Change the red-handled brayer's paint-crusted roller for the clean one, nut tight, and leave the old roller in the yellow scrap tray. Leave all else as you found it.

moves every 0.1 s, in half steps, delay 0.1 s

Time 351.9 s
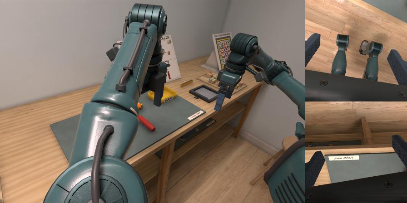C532 R572583382499600501437500423110e632561413 L498566337500600500562500578110e488544270

hold
B504503502
B513509505
B526518510
B537525514
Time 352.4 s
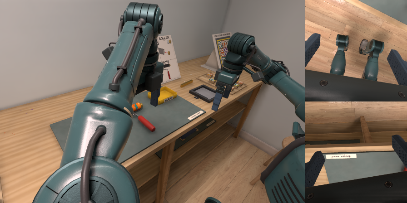C532 R568583382499600501437500422110e629561414 L494566336500600500562500579110e486544270

B543530517
B544531518
B539528516
B531521512
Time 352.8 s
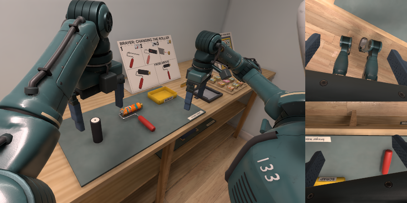C532 R541583382499600501441500419110e602561416 L469566332500600500558500582110e466544266

B518512507
hold
hold
hold
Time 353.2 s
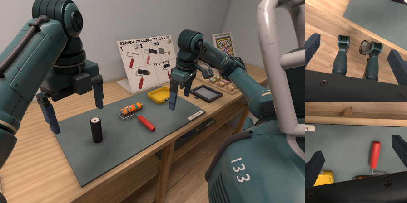C532 R531583381500600501443500418110e588561417 L460566330501600500556500583110e456544263

hold
hold
hold
R508498506500510500500e516490500 L508506510502502502460e502492500
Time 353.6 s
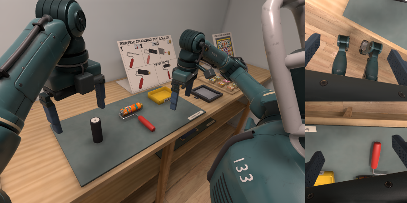C532 R532583381499600501443500418110e589561417 L461566330500600500556500583110e457544263

R518498516500526500460e538480499 L517516526504504504500e506484504
R535494529500548500460e564472497 L531528547508506508500e512472512
R549492541500566500460e584472492 L543540565512508510500e518466522
R563490553500584500460e594486488 L556550581514510512500e519482540
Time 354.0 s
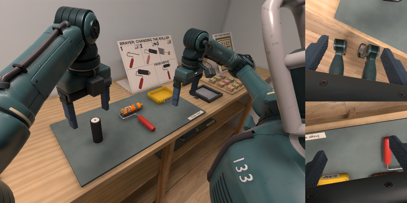C532 R536582386500600501424500435097e596557417 L465571338497600504559499581081e458541264

R571488559500598500460 L560556591514510514500e519504558
R575488563500604500467 L562560595516510516500e521514568
R571488561500600500500e582510476 L560556593516512516500e523524570
R557490549500580500500e566502477 L552546579514510514500e523526564
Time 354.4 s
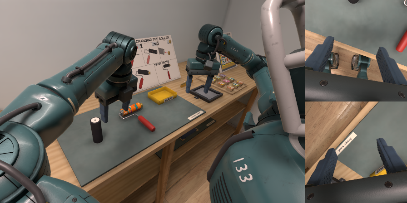C532 R551580398500600501400500500061e615557414 L477582356487598515565497576070e462539276

R543492537500560500500e548494479 L543538567512508512500
R535494529500550498500e538496483 L539536561512506510500
R528496525500540500500e528498485 L545542571512508512500
R522498520500530500500e522498488 L554550585512510516500
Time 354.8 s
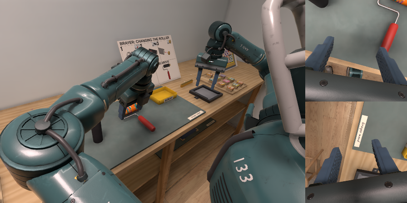C532 R560578406500600500410500543050e627557409 L487591371480595524569497572070e468544288

R514498512500518500500e514496492 L556552585512510516500
L551546575512510516500
L537536555510508512500
L525524538506504508500
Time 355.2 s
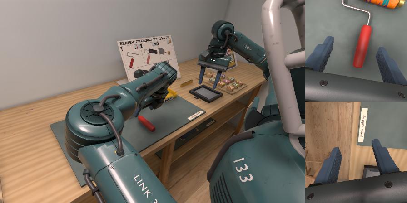C532 R563578408500600500415500553050e630556407 L498601387471590533575499566070e478548301

L510512520504502504500
hold
hold
hold
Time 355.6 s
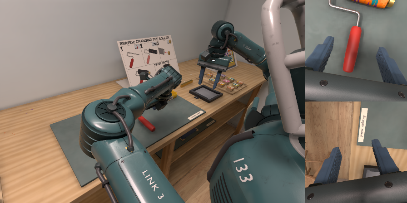C532 R563578408500600500415500553050e630556408 L500604391470588535576500565070e482550305

L498506502
L496516504
L494532506
L490542510500500500485
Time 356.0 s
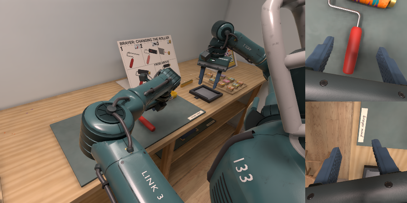C532 R563578408500600500415500553050e630556408 L499606392470588536576500565070e482551306

L486550514
L486552518
L488544514500502500500e506520508
L490530512
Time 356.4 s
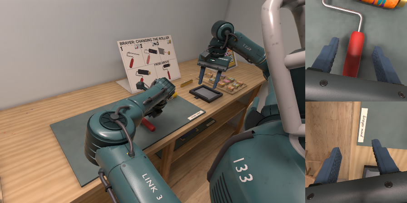C532 R563578408500600500415500553050e630556408 L497616395470589535576500565055e483557307

L492518508
L498512504
hold
hold
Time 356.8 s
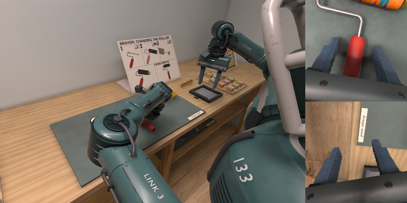C532 R563578408500600500415500553050e630556408 L496620396470589536576500565055e483560308

L500500500500500500460
L500500500500500500460
L500500500500500500460
L500500500500500500467
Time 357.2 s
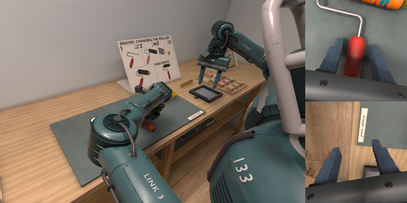C532 R563578408500600500415500553050e630556408 L496620396470588536576500565037e483560308

hold
hold
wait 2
L500492500502500498500
L500484500504502494500
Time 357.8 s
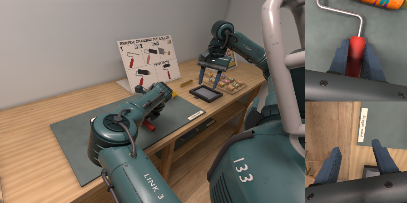C532 R563578408500600500415500553050e630556408 L496620396470588536576500565024e483560308

L500470496508504488500
R498500500500502500500 L500458490512504484500
R490498492502510500500 L501454472516506476500
R478498482502522500495 L499458452517510470500
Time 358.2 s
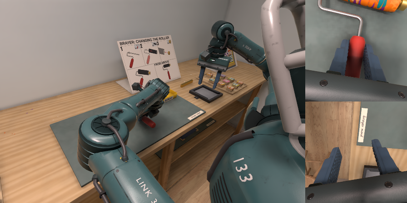C532 R562578408500600500416500554050e630556408 L496613395480589542577488562024e475558301

R455496467500544500500 L493466428519512464500e412514398
R433494451500564500500 L488474410521512460500e412526376
R415494438500582500500 L486480400521512458500e421540361
R405494430500594500500 L488482394521514458500e437550353
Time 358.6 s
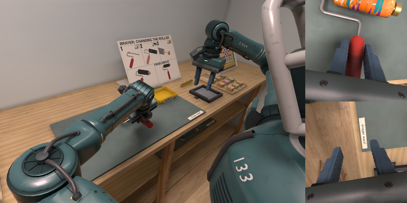C532 R552577400501600501440500580045e620544409 L494607379507583555575459552024e458563277

R399492428498602500500e408410492 L488482394521514458500
R397490426498604502500e402410480 L488482394519514456500
R397492426500602502500e397416470 L482482398519516456500
R399494426500602502500e395426460 L476484404517516456500
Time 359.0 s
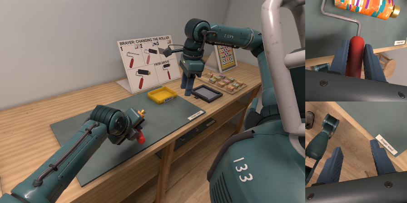C532 R533576387501600500500500600045e604530407 L492604359534570563564434539024e452572253

R397494426500602502500e393430448 L468486415517516456500
R395492426500602502500e393438436 L460490421517518456500
R393492424500602502500e393446426 L453492425517518456500
R393492424500602502500e394458418 L447492427515518456500
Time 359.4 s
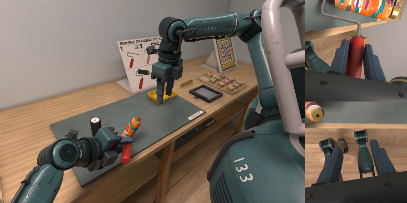C532 R512575371501600500567500574045e582515397 L486601341560547564544413523024e455584231

R395492424500602502500e398468410 L447492427515520456500
R395494424500602502500e402480404 L447492429515520456500e520546488
R395498426500602502500e404492402 L451492435513518460500e520552502
R399502428500602502500e410506402 L457494445511516466500e520550510
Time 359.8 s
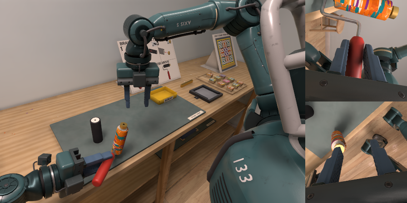C532 R489573355501600500600499509045e560508378 L475599325579519558517402509024e459593224

R409506436500594502500e420516410 L469496461509512474500e514538514
R423508445500582502500e433528431 L482496474506508482500e508526512
R445508461498560502500e451532461 L492496488
R466506477498538502500e470524481
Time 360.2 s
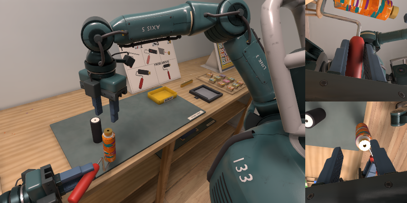C532 R470575341500600500584500445045e543511360 L468598316586500552498400502024e462601225

R484502490500518502500 L502498500502502498500
R496500496
hold
hold
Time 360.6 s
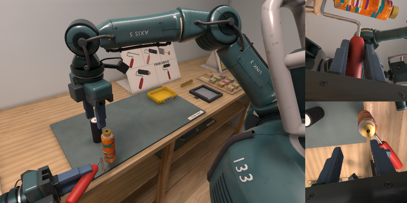C532 R466576338499600500572500431045e538515357 L467598316586498551497400502024e462601226

hold
hold
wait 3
R508502500500506500495
R514504498500514500500
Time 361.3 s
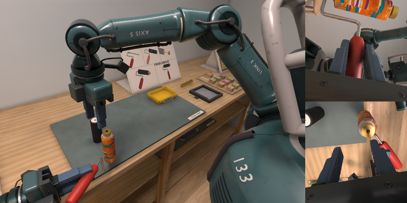C532 R466575338499600500573500431045e539514357 L467598316586498551497400502024e462601226

R522508494498522498500 L502498502
R526512491498526498500
R526520495500526498500 L500500500
R522524496500524500500
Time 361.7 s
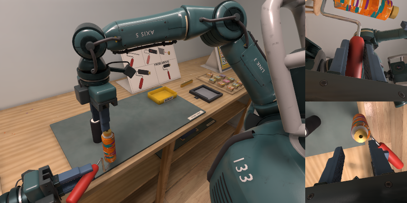C532 R470577337500600499562499422040e541512357 L468598316586498551497400502024e462601226

R514528496498518500500
R506526498500512500500
R502520500500506498500
R500512500
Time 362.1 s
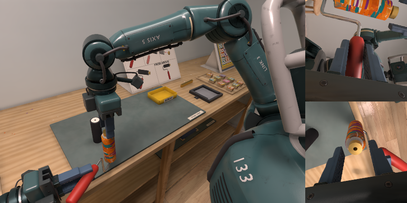C532 R473583337500600499551499414040e543510358 L468598316586498551497400502024e462601226

R500506500
R500502500
hold
R500500500500500500471
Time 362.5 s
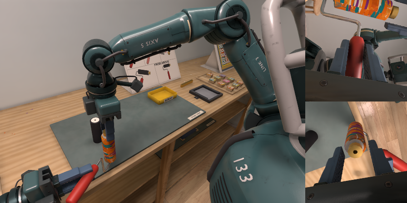C532 R473584337501600499550499414040e542511358 L468598316586498551497400502024e462601226

hold
hold
hold
hold
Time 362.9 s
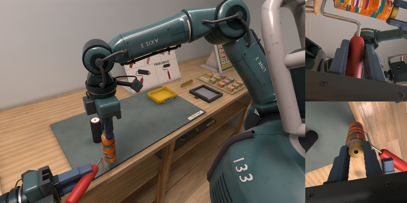C532 R473584337501600499550499413022e542511358 L468598316586498551497400502024e462601226

hold
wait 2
R500500500500450500500
R500500500498402502500
R500500500498378502500
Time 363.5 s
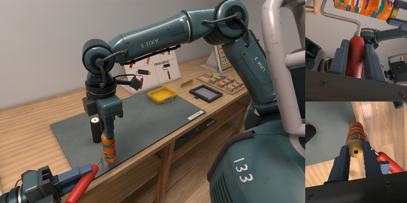C532 R473584337501600499569499427022e542511359 L468598316586498551497400501024e462601226

R500500498498378502500
R500500498498378500500
R500500498498378500500
R500500498498376502500
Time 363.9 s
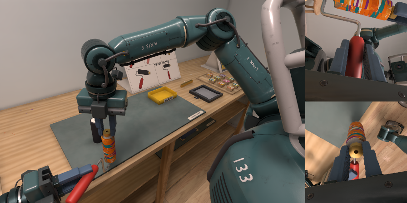C532 R473584337501600499600499508022e540517367 L468598316586498550497400502024e462601226

R500500498498376502500e494524524
R500500498496378500500
R500498498496378500500
R500500500496378502500
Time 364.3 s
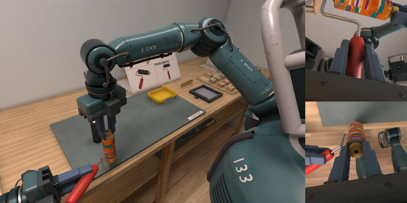C532 R473584336502600499556500583022e539522372 L468598316586498550497400502024e462602226

R500500500498378502500
R500500500498376502500e494522516
R500500498498376500500
R502500498498378500500
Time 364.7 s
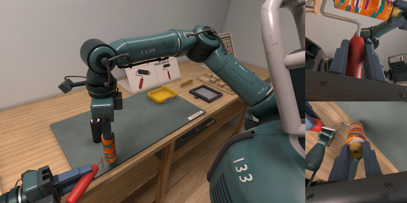C532 R473584336502600500460501592022e536529376 L468598316586498551497400502024e462601226

R500500500498378502500
R500500500498376502500
R500500500498376500500e494520508
R500500498498378500500
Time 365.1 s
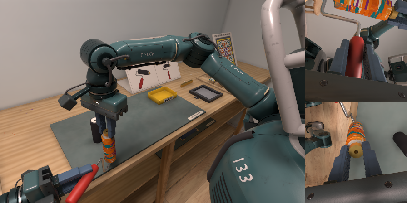C532 R473584336501600500407501537022e535533378 L468598316586498551497400502024e462601226

R500500500498378500500
R500500500498376500500
R500500500498376500500
R502500500498378502500
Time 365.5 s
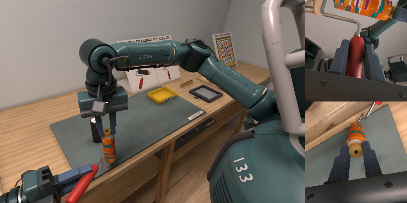C532 R473584336501600500419501442022e533539380 L467598316586498551496400502024e462601226

R502500500498378502500e498512504
R500500500498376500500
R500498500498384500515
R500498498498426500511
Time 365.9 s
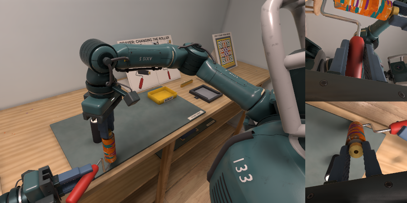C532 R473584337501600500483500401022e533541380 L467598316586498551496400502024e462602226

R500500500500472500500
hold
hold
hold
R500500500500550500500
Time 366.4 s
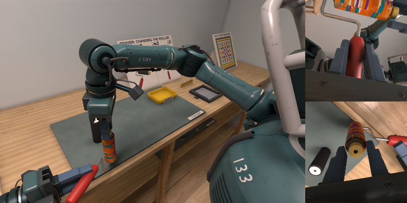C532 R473584337501600499505499400033e532543380 L468598316586498551497400502024e462602226

R500500500500598500500
R500500500502620500500
R500500500502620498500e506478496
R500500498502622498500
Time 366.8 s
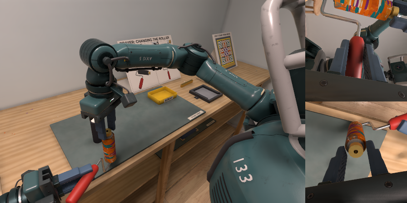C532 R473584337500600500451500413033e533541380 L468598316586498551497400502024e462602226

R500500500500622500500
R500500500500622500500
R500500500502620500500
R500500500502620500500e508474492
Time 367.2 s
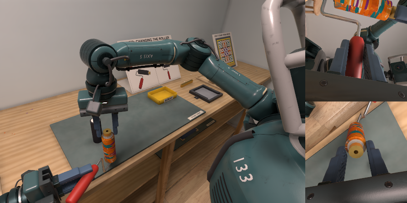C532 R473584336501600499402501482033e534537380 L468598316586498551497400502024e462601226

R500500500500622500500
R502498500500622500500
R502500500500622498500
R500500500502620498500
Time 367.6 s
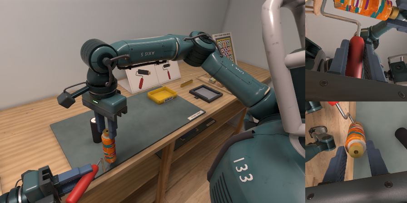C532 R473584336501600499424501565033e536532378 L468598316586498551497400502024e462601226

R500500500502622500500e508472484
R500500498502622500500
R500500500500622500500
R500500500500620500500
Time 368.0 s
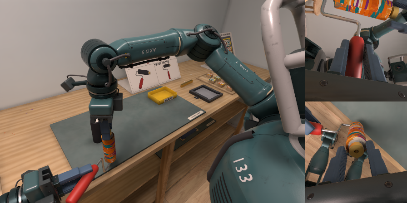C532 R473584336501600499502501600033e537527375 L468598316586498551497400502024e462602226

R500498500500622500500e510470480
R500498500500620498500
R500500500500620500500
R500502500502622500500
